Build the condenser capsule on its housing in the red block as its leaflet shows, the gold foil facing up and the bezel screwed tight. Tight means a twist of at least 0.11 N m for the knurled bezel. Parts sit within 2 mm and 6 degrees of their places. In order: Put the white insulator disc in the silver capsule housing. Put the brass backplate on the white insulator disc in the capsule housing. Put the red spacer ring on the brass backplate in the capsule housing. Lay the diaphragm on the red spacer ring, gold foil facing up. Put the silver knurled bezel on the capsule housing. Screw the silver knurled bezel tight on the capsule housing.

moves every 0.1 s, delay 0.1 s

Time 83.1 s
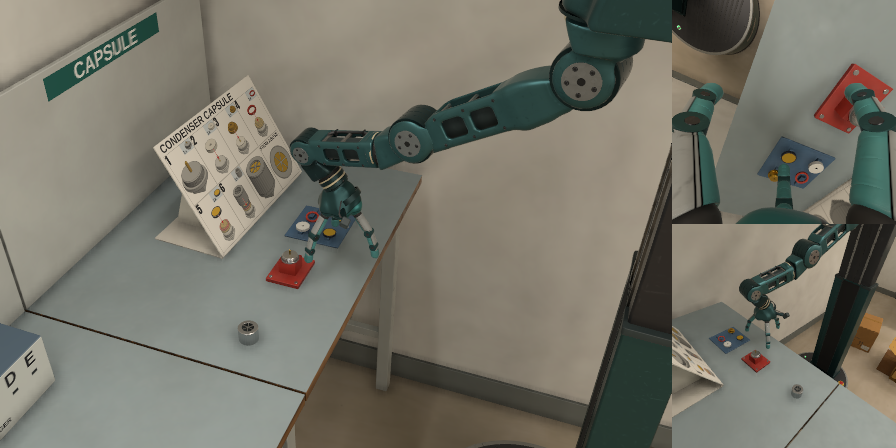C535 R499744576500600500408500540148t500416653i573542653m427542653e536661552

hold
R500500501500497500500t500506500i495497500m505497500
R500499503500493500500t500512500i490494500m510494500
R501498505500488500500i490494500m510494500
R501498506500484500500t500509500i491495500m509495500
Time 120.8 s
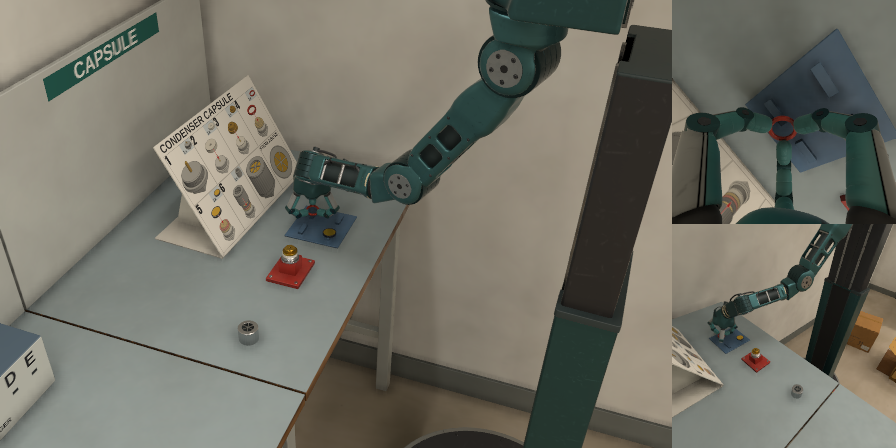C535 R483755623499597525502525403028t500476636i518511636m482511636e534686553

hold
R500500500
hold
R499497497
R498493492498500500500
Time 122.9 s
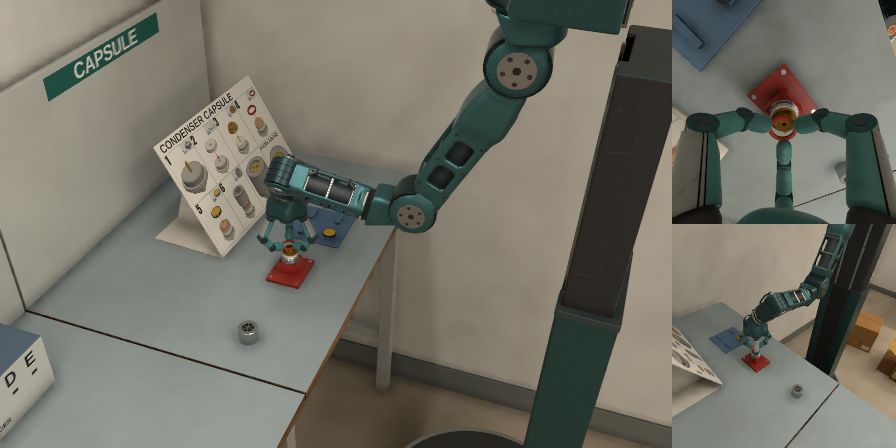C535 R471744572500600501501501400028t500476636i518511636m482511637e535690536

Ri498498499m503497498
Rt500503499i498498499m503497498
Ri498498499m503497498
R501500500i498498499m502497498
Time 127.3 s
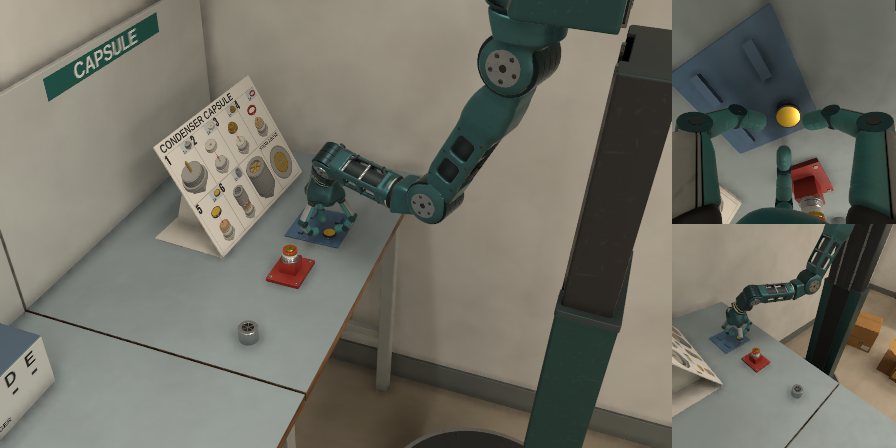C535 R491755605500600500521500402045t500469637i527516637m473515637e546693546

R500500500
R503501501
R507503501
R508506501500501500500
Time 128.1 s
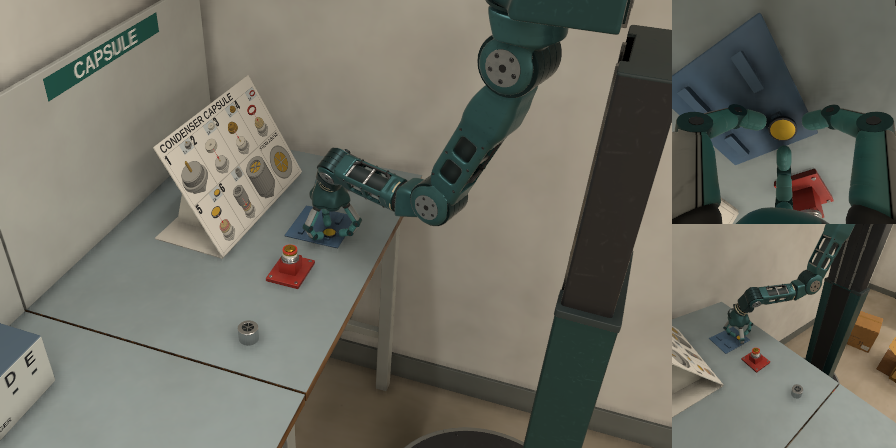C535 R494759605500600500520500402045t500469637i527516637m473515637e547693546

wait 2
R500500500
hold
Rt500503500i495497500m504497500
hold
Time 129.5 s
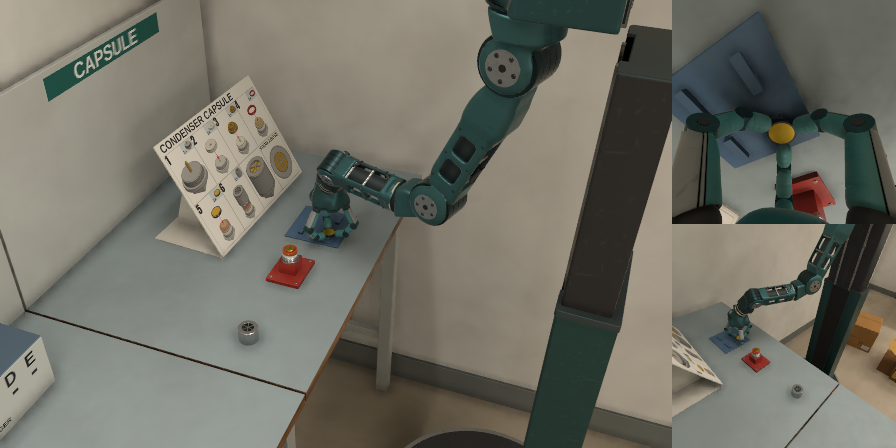C535 R494760605500600500519500402031t500475637i518510637m478513637e547693546

Rt500502499m505497498
hold
Rt500503499i498499499m505496498
Rm505496497
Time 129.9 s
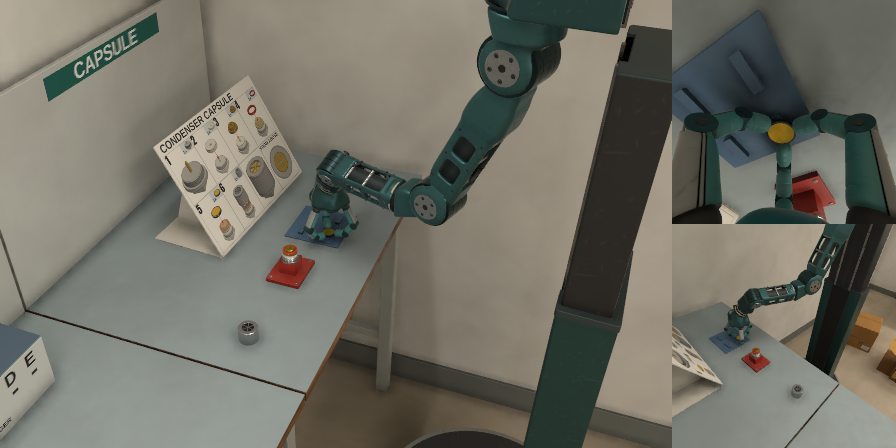C535 R493760605500600500519500402030t500475636i517510636m479512637e547693546

Rm505496497
Rm505496497
R501499500m505496497
R501496500
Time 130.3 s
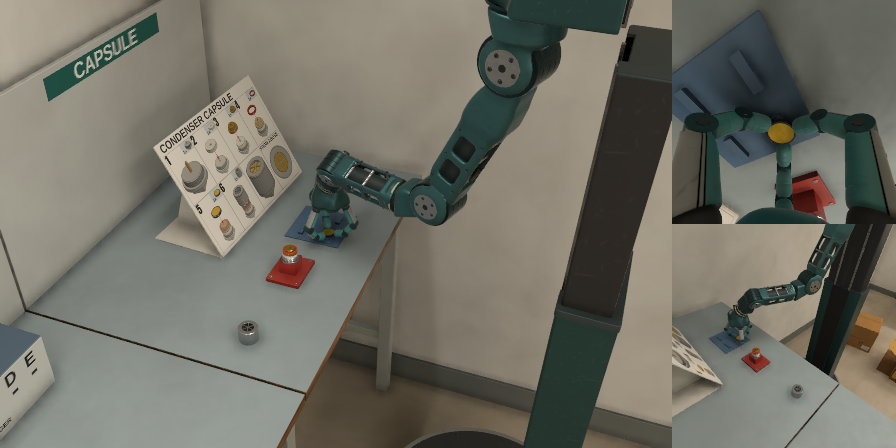C535 R493760605500600500519500402030t500475636i517510636m479512637e547693546

R501492500t500503498m505496497
R500488500t500503499i498498499m505495498
R500487500i498499499m504496498
R500488499m504496498
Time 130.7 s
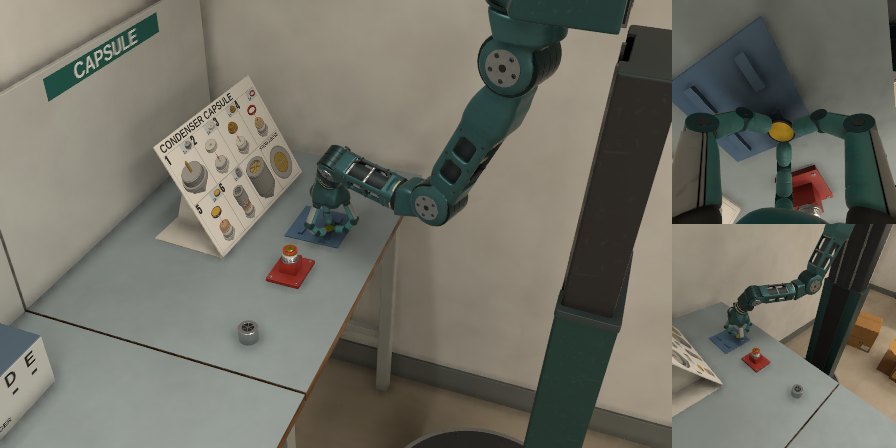C535 R494756605500600500519500402028t500476636i517510636m480511637e548693546

R500491499m504496497
Rm504496497
Ri499499500m503496498
Rm503496498
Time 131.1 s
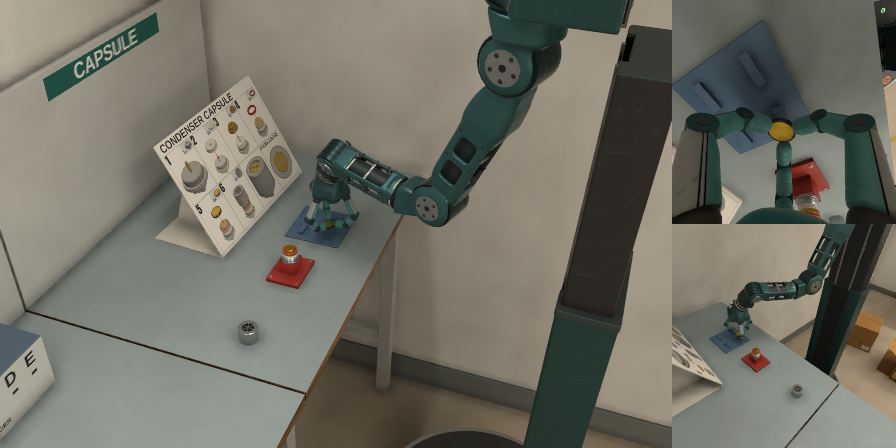C535 R494753605500600500519500402028t500476636i517510636m480511637e548694545

Ri500499500m503496498
R498497498500500501500i499499500m503496498
R494491493500500502500m503496498
R489485484501500503500m503496498
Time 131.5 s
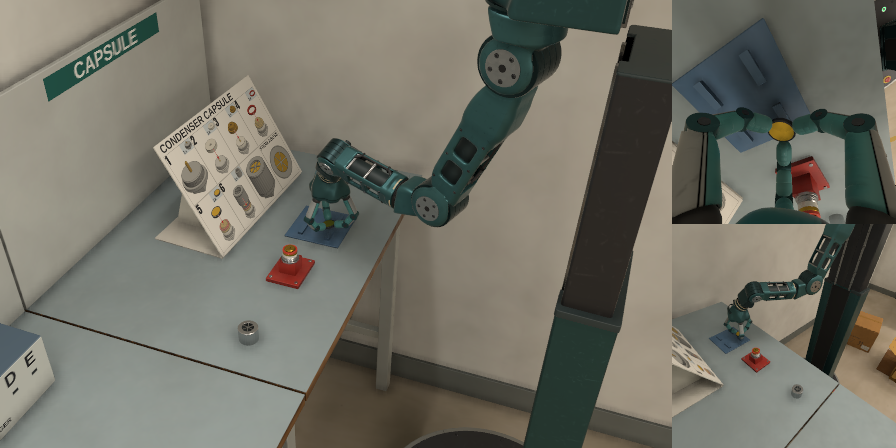C535 R493752605499600500519500402028t500476636i517510636m480511637e548694545

R485480474502500504500m503496498
R480480465502500505500m503496498
R474482459501500505500i498498498m504496497
R471485457501500505500t500503498i498498498m504496497
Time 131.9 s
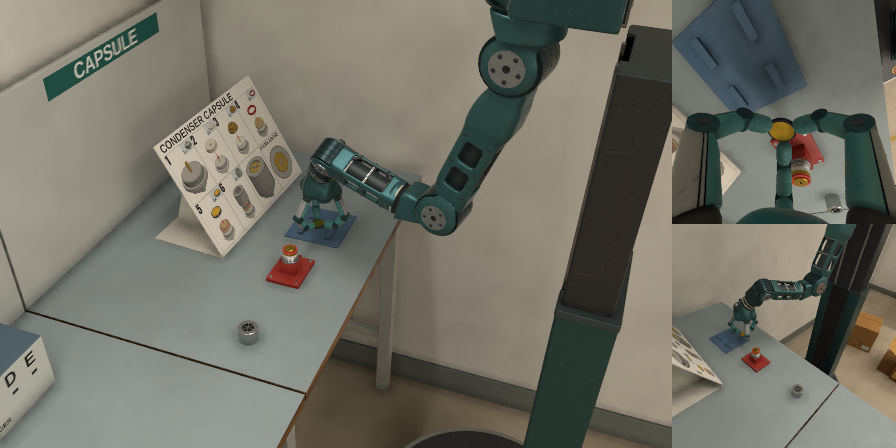C535 R486744593493600503519504402028t500476636i517510637m480511637e549695540

R473490457501500505500i497497498m504495497
R477496461501500505500i498498498m504495497
R481501469501500505500i498498499m504496497
R487504480501500504500t500502499i499499500m503496498
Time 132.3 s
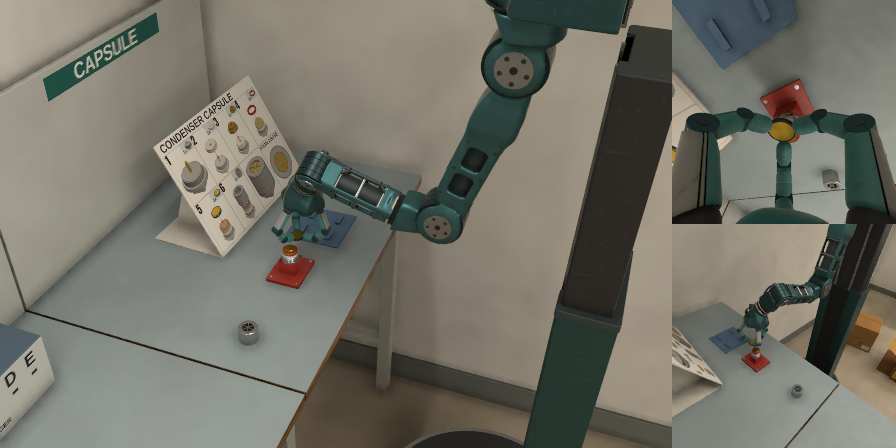C535 R475741576486599505519508402027t500476636i517510636m480511637e548695534

R493507491501500503500i499499500m503496498
R498507498500500502500m503496498
R500504500i499498499m503497498
Ri499498499m503497498
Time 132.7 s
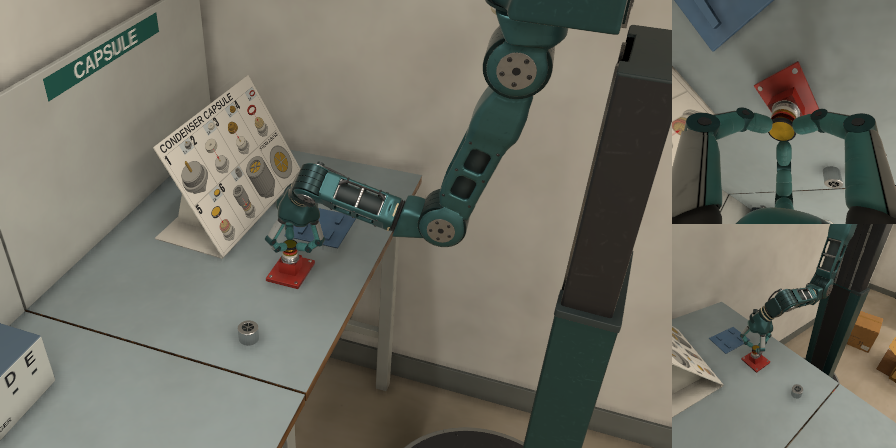C535 R472743572482598506518510402028t500476636i517510637m480511637e549696533

Ri499498499m503497498
Ri499498499m503497498
R500500500i499498499m503497498
R499502501i499498499m503497498
R499503501i499498499m503497498
R499504501i499498499m503497498
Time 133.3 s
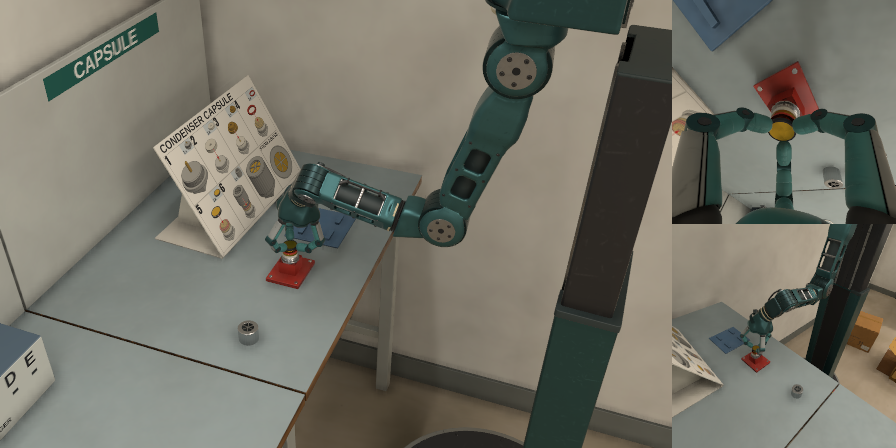C535 R472744572482598506518510402028t500476636i517510636m480511637e549696533

R500504500i499498499m503497498
R500503500i499498499m503497498
Ri499498499m503497498
R500501500i499498500m503497498
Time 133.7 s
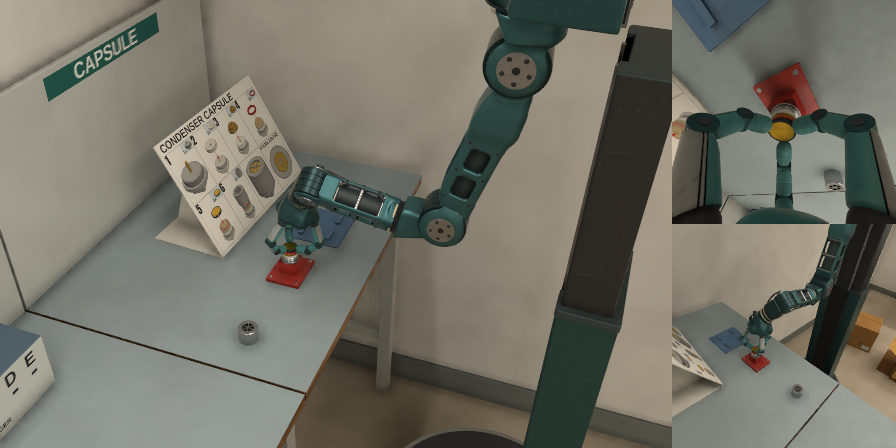C535 R472745572482598506518510402028t500476636i517510636m480511637e549696533

Ri500498500m503497498
Ri500498500m503497498
Rt500503498i499498499m504496497
Rt500500501i501499502m501497500
Rt500490509i513506512m490504510
Rt500467517i534519519m469517518
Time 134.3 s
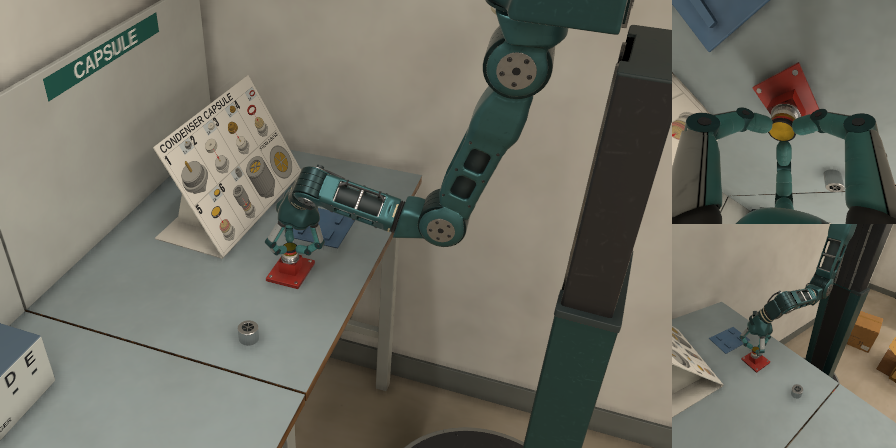C535 R472745572482598506518510402028t500476636i517510636m480511637e549696533

Rt500448515i549528518m454526515
R501506500500500500500t500454508i550529514m457525506
Rt500469500i536521500
Rt500486498m487508497
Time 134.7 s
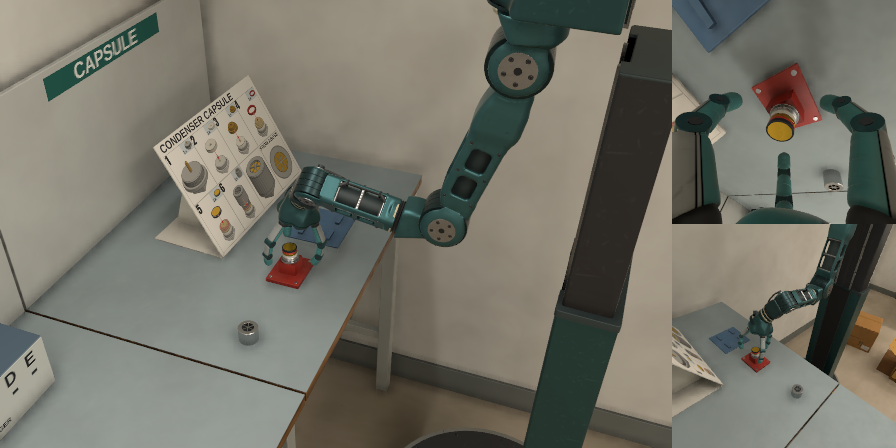C535 R472745572482598506518510402121t500429654i558533656m440535655e549696533

hold
R501499499
R501497499t500509500i496498500m505497500
R500492500t500515500i491495500m510494500
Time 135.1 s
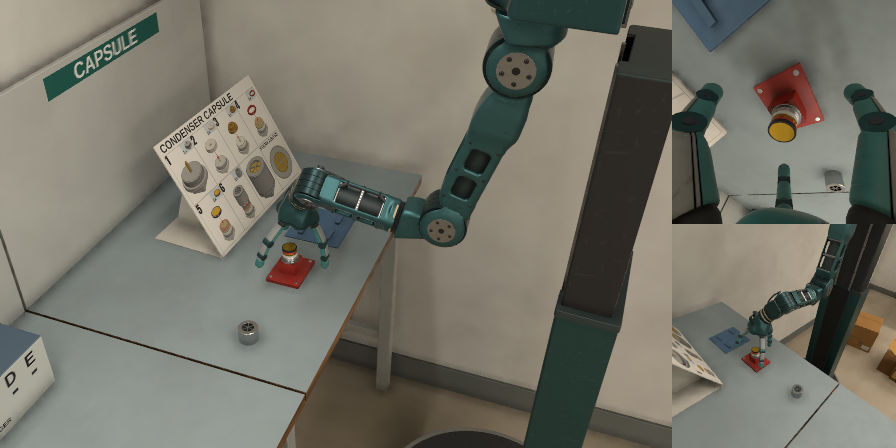C535 R472745572481598507518510402148t500416652i572542653m427542652e549696533

R499484500500499499500t500513500i490494500m511494500
R498474499500498498500t500508500i491495500m510494500
R495474488499497498500t500504500i491495500m510494500
R488483470499495497500t500504500i491495500m510494500
